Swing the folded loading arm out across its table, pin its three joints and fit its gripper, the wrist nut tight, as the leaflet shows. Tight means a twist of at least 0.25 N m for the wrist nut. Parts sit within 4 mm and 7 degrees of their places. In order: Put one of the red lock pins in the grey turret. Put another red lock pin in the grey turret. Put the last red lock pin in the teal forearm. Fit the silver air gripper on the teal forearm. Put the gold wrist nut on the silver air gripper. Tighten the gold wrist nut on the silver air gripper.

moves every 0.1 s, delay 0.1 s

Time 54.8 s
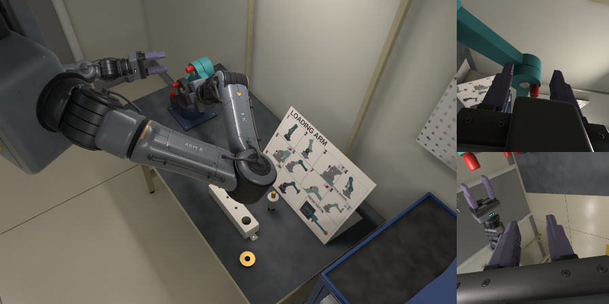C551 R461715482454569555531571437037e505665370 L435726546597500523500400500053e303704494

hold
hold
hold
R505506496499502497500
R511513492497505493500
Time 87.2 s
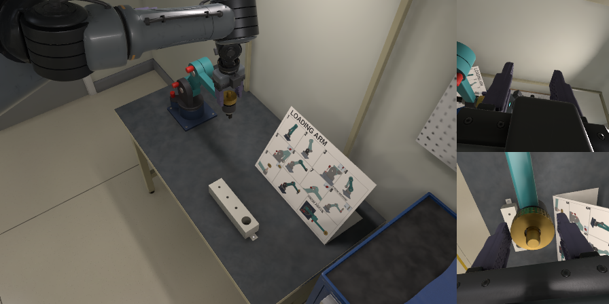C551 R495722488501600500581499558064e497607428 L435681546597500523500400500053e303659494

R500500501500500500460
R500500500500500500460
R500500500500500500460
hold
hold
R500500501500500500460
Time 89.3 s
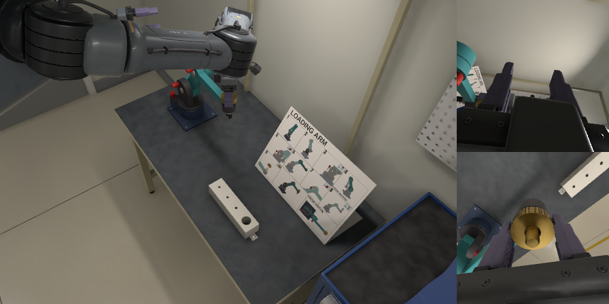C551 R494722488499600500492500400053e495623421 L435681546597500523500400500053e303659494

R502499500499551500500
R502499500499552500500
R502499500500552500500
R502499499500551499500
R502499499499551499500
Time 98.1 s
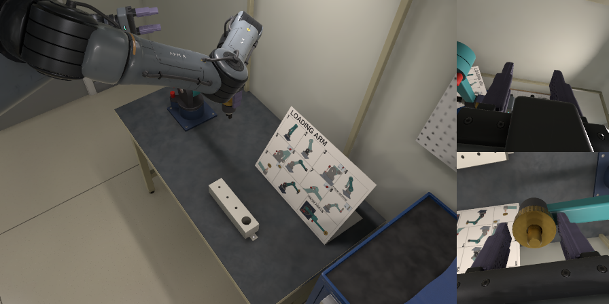C551 R495722488500600501441499581065e490635417 L435681546597500523500400500053e303659494

R500500500500459500500
R500500500500451500500
R500500501500449500500
R499500500500448500500
R499500500500448500500
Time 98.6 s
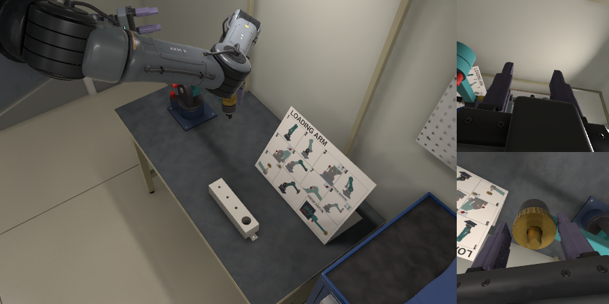C551 R495722488499600501403499522065e492632418 L435681546597500523500400500053e303659494

R500500500500449500500
R500500501500449500500e504488505
R499500500500449500500
R499500500500448500500
R500500499500449500500
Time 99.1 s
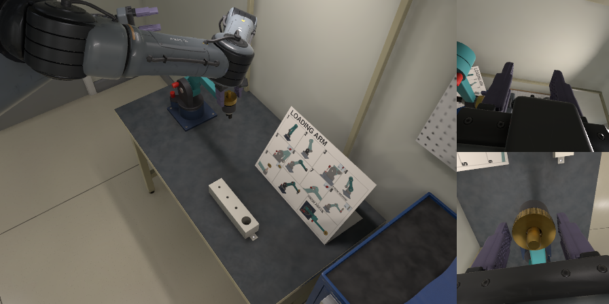C551 R495722488499600500427499431065e494626420 L435681546597500523500400500053e303659494

R500500500500449500500
R500500500500449500500
R500500500500449500500
R500500499500449500500
R500499500500448500500
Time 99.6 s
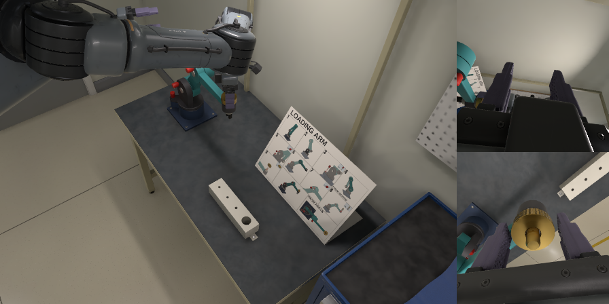C551 R495722488500600499517499401065e495621423 L435681546597500523500400500053e303659494

R500500500500448500500e503486505
R500500500500449500500
R500500500500449500500
R500500500500449501500
R501500500500449501500
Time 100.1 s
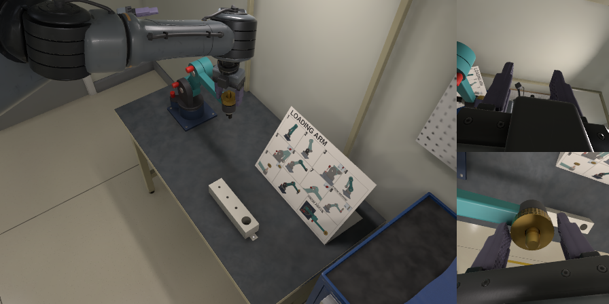C551 R495722488501600499591499459065e496615425 L435681546597500523500400500053e303659494

R501500500500448500500
R500500500500448500500
R500500500500452500500
R500499500500471500500
R500499500
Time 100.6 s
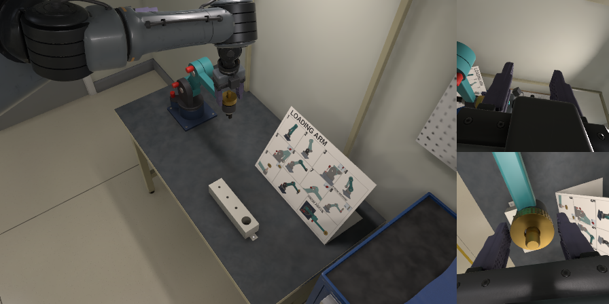C551 R495722488501600500585499552065e497609428 L435681546597500523500400500053e303659494

R500500500500499500500
R500500500500500500460
R500500500500500500460
R500500500500500500460
hold
hold
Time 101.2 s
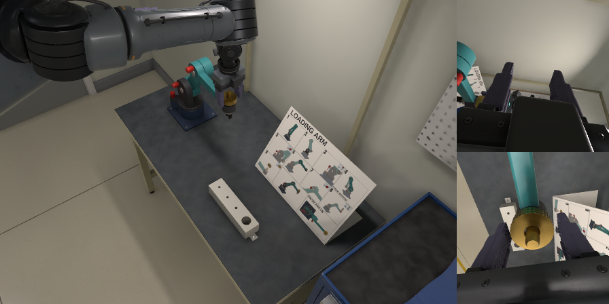C551 R495722488501600500581499559063e497608428 L435681546597500523500400500053e303659494

R500500500500500500460
R501500501500500500490
R501500500500500500490
R501500500501504500490
R500500500500524500500
R500500501500544500500
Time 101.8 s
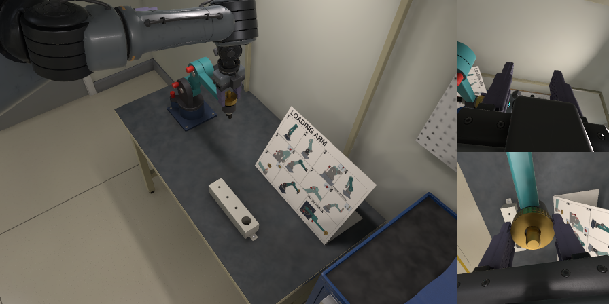C551 R495722488501600500584500554053e497608428 L435681546597500523500400500053e303659494

R501500501500553500500
R501500501500554499500
R501499501500554499500
R501499501500555499500e499509496
R502499501500555499500
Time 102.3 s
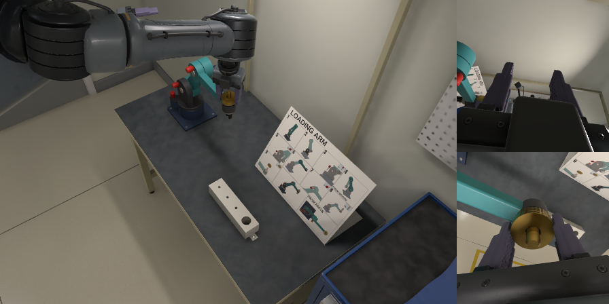C551 R494722488499600499591500458053e496615425 L435681546597500523500400500053e303659494

R502499501500554499500
R502499501500555499500
R502499501500555499500
R503498501499554499500
R503498501499555500500
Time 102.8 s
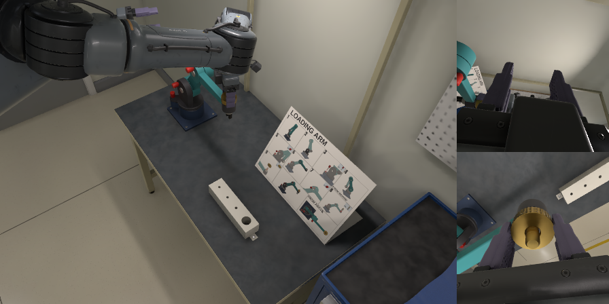C551 R494722488499600500509500400053e495621422 L435681546597500523500400500053e303659494

R503498501500555500500
R503498501500554499500
R503498501500554499500
R503498501500555499500
R503498501500555499500e498506497
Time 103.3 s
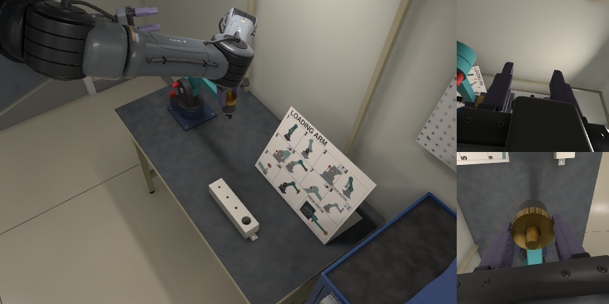C551 R494722488499600500419499442052e493627420 L435681546597500523500400500053e303659494

R503497501500555499500
R503497501500555499500
R503497501500553499500
R503497501500546499500
R503497501500540499500
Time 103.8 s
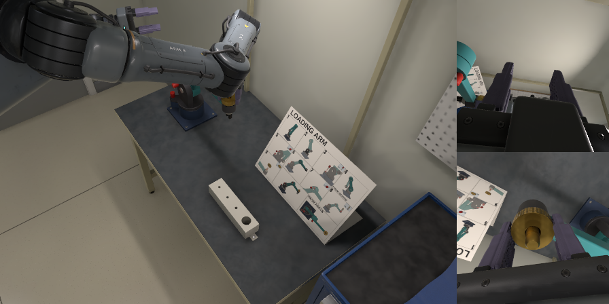C551 R495722488499600501408499538052e491632418 L435681546597500523500400500053e303659494

R503497501500537499500
R503497501500534499500
R503497501500522499500
hold
hold
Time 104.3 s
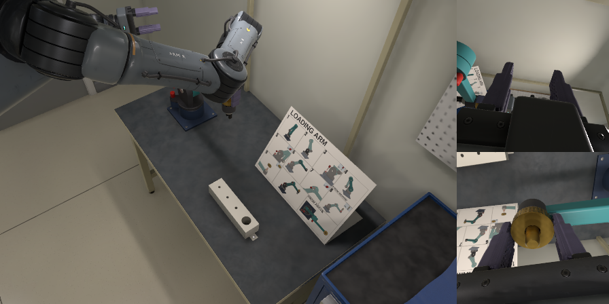C551 R495722488499600501439499580054e490635417 L435681546597500523500400500053e303659494

hold
R502498500500502499519
hold
hold
hold
hold
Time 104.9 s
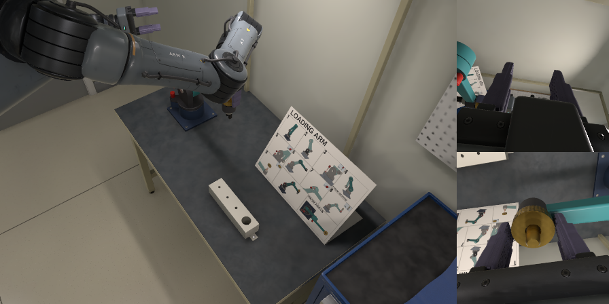C551 R496722488500600501441499580066e490635417 L435681546597500523500400500053e303659494

R499500501
R499496501e503495502
R500488500e507489501
R502481498e510486499
R503477496e513484496
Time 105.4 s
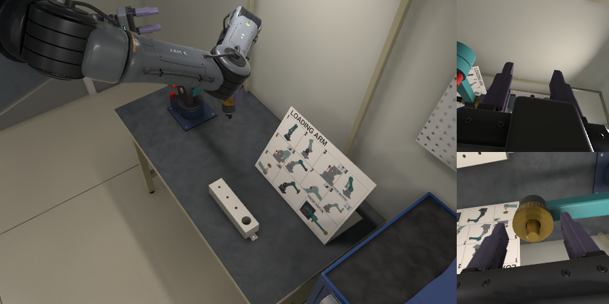C551 R496718488500600501441499581073e491633417 L435681546597500523500400500053e303659494

R506476490e516482491
R512476484e519479485
R518479476e522475479
R522482470e523472473
R523484466e521471470
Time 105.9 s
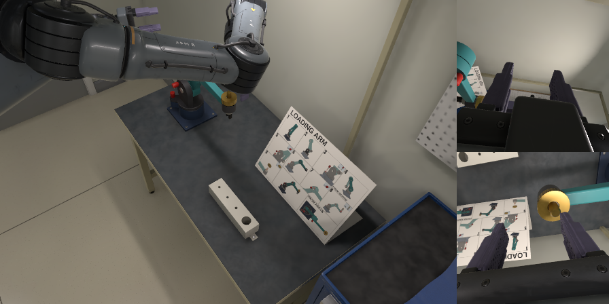C551 R502706479501600501441499581073e501622410 L435681546597500523500400500053e303659494

R523485467e517474470
R521487470e513477473
R517489475e510479479
R511493484e506486486
R505497493
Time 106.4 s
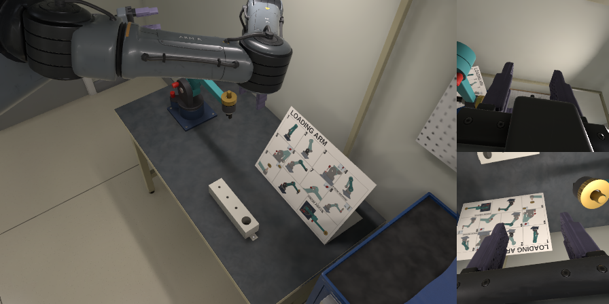C551 R513699463500600501441499581073e509608394 L435681546597500523500400500053e303659494

hold
hold
hold
hold
hold
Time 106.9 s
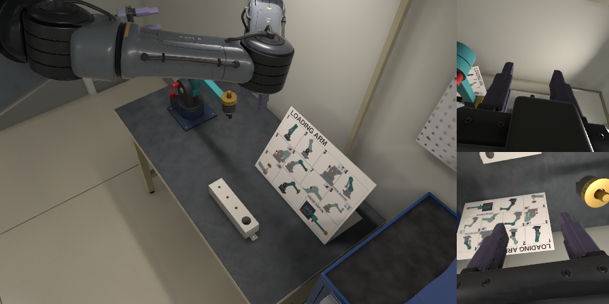C551 R513698462500600501441499581073e510607393 L435681546597500523500400500053e303659494

hold
hold
hold
hold
hold
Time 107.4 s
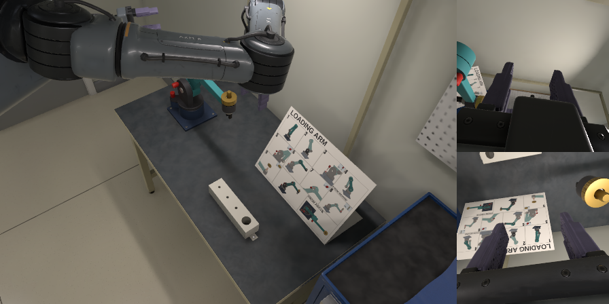C551 R513698462500600501441499581073e510607393 L435681546597500523500400500053e303659494

done
